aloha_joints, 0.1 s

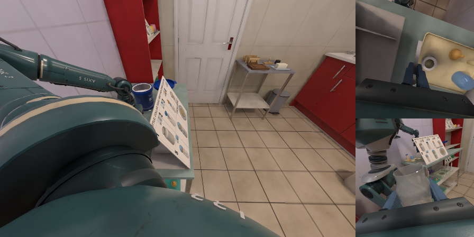R joints 74 78 -120 93 -7 81 -136, 284 -273 111, -23 97 -10, 97 23 1, 64. L joints 49 125 -80 124 -76 62 -131, 170 493 121, -7 -12 -99, -80 60 -1, 9. Torso joints 403. Base. Head 50 42. Camera 82 65 538, 48 57 -67, 77 -64 0
[0.856, 2.174, -1.390, 2.160, -1.331, 1.084, -2.287, 0.08, 1.285, 1.353, -2.087, 1.624, -0.128, 1.420, -2.368, 0.58, 0.403, 0.000, 0.000, 0.000, 0.872, 0.735]

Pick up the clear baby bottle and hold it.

[0.856, 2.175, -1.392, 2.160, -1.331, 1.082, -2.290, 0.05, 1.286, 1.354, -2.086, 1.627, -0.130, 1.419, -2.366, 0.49, 0.403, 0.001, -0.001, 0.001, 0.871, 0.735]
